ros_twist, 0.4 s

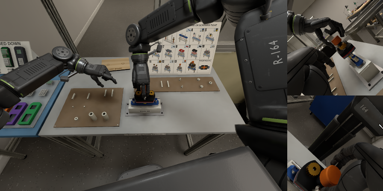R 424 -88 161, -1 0 -100, -99 13 1, 42, tips 13 11 105, 20 66 105, 5 66 105, -8 34 56, -18 33 50. L 517 63 133, -15 -40 -90, 32 84 -43, 46, tips 12 1 103, 13 -79 103, 5 -36 62, -8 -33 55, -18 -32 50. Base. Head -13 53. Camera 126 -14 535, 58 -14 -80, -23 -97 0

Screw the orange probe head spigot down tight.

right_twist: {linear: {x: 0.001, y: -0.003, z: -0.001}, angular: {x: 0.01, y: 0.00, z: 0.01}}
right_gripper: {position: 0.042}
right_thumb: {thumb_x: 0.001, thumb_y: 0.003, thumb_z: 0.000}
right_index: {index_x: 0.000, index_y: 0.000, index_z: 0.000}
right_middle: {middle_x: 0.000, middle_y: 0.000, middle_z: 0.000}
right_ring: {ring_x: 0.000, ring_y: 0.000, ring_z: 0.000}
right_little: {little_x: 0.000, little_y: 0.000, little_z: 0.000}
left_twist: {linear: {x: 0.001, y: -0.003, z: 0.000}, angular: {x: 0.00, y: 0.00, z: 0.00}}
left_gripper: {position: 0.046}
left_thumb: {thumb_x: 0.000, thumb_y: 0.000, thumb_z: 0.000}
left_index: {index_x: 0.000, index_y: 0.000, index_z: 0.000}
left_middle: {middle_x: 0.000, middle_y: 0.000, middle_z: 0.000}
left_ring: {ring_x: 0.000, ring_y: 0.000, ring_z: 0.000}
left_little: {little_x: 0.000, little_y: 0.000, little_z: 0.000}
cmd_vel: {linear: {x: 0.000, y: 0.000}, angular: {z: 0.000}}
head: {pan: 0.00, tilt: 0.00}
